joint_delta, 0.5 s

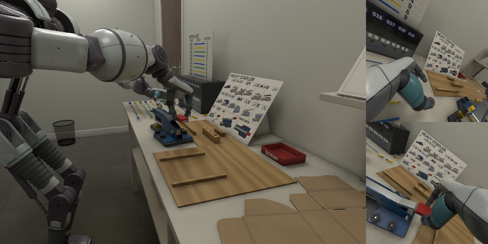R joints 91 69 -79 122 53 -55 43, 652 -256 135, 1 1 -100, 95 32 1, 15, tips 21 33 153, 23 83 154, 9 55 79. L joints 59 70 -69 118 -13 -10 149, 626 165 83, 15 -88 -44, -98 -17 0, 34, tips 21 -20 153, 21 -95 154, 9 -55 93. Torso joints 469. Camera 534 -1143 385, 14 95 -30, 99 -14 0

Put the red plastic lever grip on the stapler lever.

R498500499498499503498485t501508498i501492498m500499501 L500500500500500500500501t500500500i499500500m500500500
